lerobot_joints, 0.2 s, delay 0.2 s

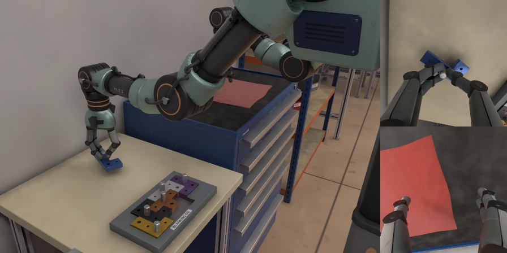R joints 27 0 88 0 -115 -90, 545 -237 1033, 0 0 -100, 0 100 0, 126, tips 0 -75 146, 12 74 147, -12 74 147. L joints 33 1 56 1 -90 25, 592 252 916, 0 0 -100, -90 -43 0, 2, tips 0 12 145, 12 -7 146, -12 -7 146. Torso joints 885. Base. Camera -161 718 1416, 60 -68 -43, -74 -67 2
{"right_j1.pos": 27.1, "right_j2.pos": -0.1, "right_j3.pos": 88.0, "right_j4.pos": -0.1, "right_j5.pos": -115.0, "right_j6.pos": -90.0, "right_grip.pos": 100, "right_thumb_x.pos": 0.0, "right_thumb_y.pos": -74.9, "right_thumb_z.pos": 145.6, "right_index_x.pos": 11.5, "right_index_y.pos": 73.7, "right_index_z.pos": 146.7, "right_middle_x.pos": -11.5, "right_middle_y.pos": 73.7, "right_middle_z.pos": 146.7, "left_j1.pos": 33.4, "left_j2.pos": 1.5, "left_j3.pos": 56.5, "left_j4.pos": 1.0, "left_j5.pos": -89.5, "left_j6.pos": 24.7, "left_grip.pos": 1, "left_thumb_x.pos": 0.0, "left_thumb_y.pos": 11.7, "left_thumb_z.pos": 145.0, "left_index_x.pos": 11.5, "left_index_y.pos": -7.1, "left_index_z.pos": 145.6, "left_middle_x.pos": -11.5, "left_middle_y.pos": -6.7, "left_middle_z.pos": 146.3, "t1.pos": 885.4, "forward.pos": 0.0, "left.pos": 0.0, "turn_left.pos": 0.0}

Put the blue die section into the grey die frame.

{"right_j1.pos": 27.0, "right_j2.pos": 0.0, "right_j3.pos": 88.0, "right_j4.pos": -0.1, "right_j5.pos": -114.9, "right_j6.pos": -90.0, "right_grip.pos": 100, "right_thumb_x.pos": 0.0, "right_thumb_y.pos": -74.9, "right_thumb_z.pos": 145.6, "right_index_x.pos": 11.5, "right_index_y.pos": 73.6, "right_index_z.pos": 146.8, "right_middle_x.pos": -11.5, "right_middle_y.pos": 73.6, "right_middle_z.pos": 146.8, "left_j1.pos": 33.2, "left_j2.pos": 1.5, "left_j3.pos": 61.6, "left_j4.pos": 1.1, "left_j5.pos": -94.5, "left_j6.pos": 24.8, "left_grip.pos": 0, "left_thumb_x.pos": 0.0, "left_thumb_y.pos": -3.3, "left_thumb_z.pos": 138.0, "left_index_x.pos": 11.5, "left_index_y.pos": 3.4, "left_index_z.pos": 141.0, "left_middle_x.pos": -11.5, "left_middle_y.pos": 4.8, "left_middle_z.pos": 140.8, "t1.pos": 885.6, "forward.pos": 0.0, "left.pos": -0.1, "turn_left.pos": 0.0}
